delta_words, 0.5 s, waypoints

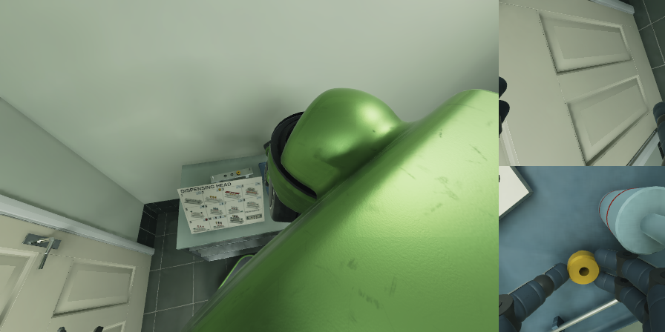R 200 954 631, 0 100 0, -96 0 27, 21, tips 0 -19 145, 12 19 147, -12 18 146. L -571 807 -163, -65 71 28, 65 71 -27, 126, tips 0 75 145, 12 -74 147, -12 -74 147. Base. Head -52 55. Camera 991, 0 82 57, 100 0 0

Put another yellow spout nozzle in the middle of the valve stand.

R left 2 up 61 near 1 close 15t500510497i500491497m500493497 L right 0 B500500500 E500500
